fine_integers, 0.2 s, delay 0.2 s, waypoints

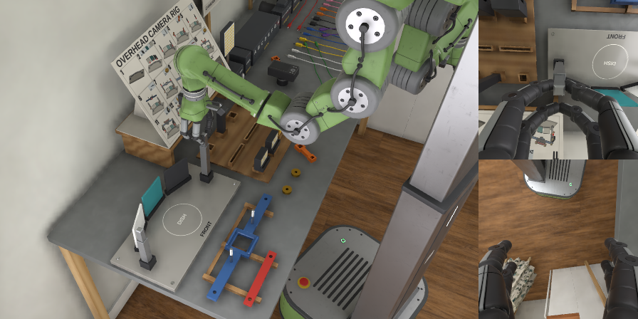R 84 -368 191, 0 0 -100, 98 17 0, 126, tips 18 -74 147, 18 74 147, -18 74 147, -18 -74 147. L 466 310 186, 0 0 -100, -32 95 0, 8, tips 18 13 146, 18 -11 146, -18 -3 144, -18 7 144. Base. Camera -277 937 1133, 46 -50 -73, -73 -69 0
8437,-36805,19146,-20171,-24036,50,12610,1845,-7385,14667,1842,7367,14673,-1842,7368,14672,-1842,-7369,14672,46629,31014,18602,5081,-30981,33,792,1834,1283,14603,1842,-1110,14630,-1842,-341,14372,-1842,690,14386,0,0,0

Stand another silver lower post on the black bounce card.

8435,-36809,19142,-20111,-24162,59,12610,1845,-7381,14669,1842,7362,14675,-1842,7362,14675,-1842,-7362,14675,46544,30968,17696,5011,-31014,32,0,1834,-520,13706,1842,1492,13318,-1842,1560,13273,-1842,-1214,13382,22,-56,4
